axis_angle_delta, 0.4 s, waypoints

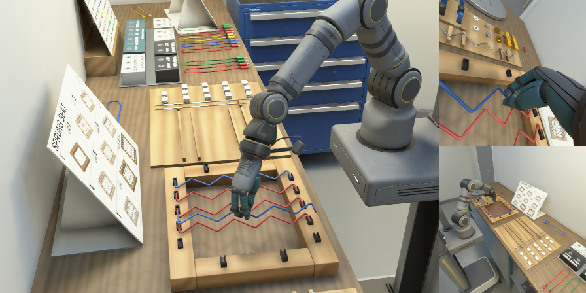R 487 297 91, -1 0 -100, 68 74 0, 1, tips 12 33 105, 20 46 105, 5 46 106. Base. Camera 636 1123 743, -10 -85 -51, -99 13 -2

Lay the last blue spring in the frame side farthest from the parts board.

position: -0.1 2.8 -1.8; rotation: 0.57 -0.82 0.02 0.3; gripper: 0.0; thumb: 0.0 0.4 -0.1; index: -0.1 -0.1 0.0; middle: 0.0 -0.2 -0.1
base: 0.0 0.0 0.0
